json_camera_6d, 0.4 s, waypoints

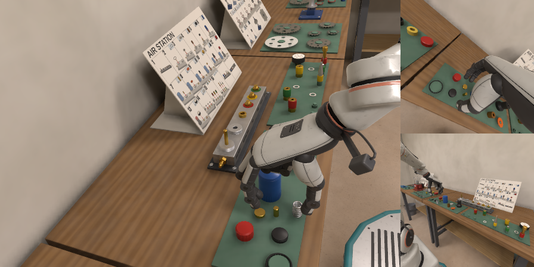R 157 132 649, 14 80 59, -92 -12 38, 75, tips 22 18 177, 34 114 178, 9 115 178, -14 57 94, -30 55 85. Base. Camera 598, -13 -80 -58
{"arm": {"position": [0.157, 0.132, 0.649], "rotation": [-0.373, 0.594, -0.713, -0.918, -0.124, 0.378], "gripper": 0.075, "thumb": [0.022, 0.018, 0.177], "index": [0.034, 0.114, 0.178], "middle": [0.009, 0.115, 0.178], "ring": [-0.014, 0.057, 0.094], "little": [-0.030, 0.055, 0.085]}, "base": [0.000, 0.000, 0.000]}

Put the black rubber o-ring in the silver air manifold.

{"arm": {"position": [0.142, 0.204, 0.612], "rotation": [-0.373, 0.584, -0.721, -0.918, -0.123, 0.376], "gripper": 0.066, "thumb": [0.022, 0.024, 0.177], "index": [0.034, 0.109, 0.178], "middle": [0.009, 0.109, 0.178], "ring": [-0.014, 0.057, 0.093], "little": [-0.030, 0.056, 0.083]}, "base": [0.000, 0.000, 0.000]}
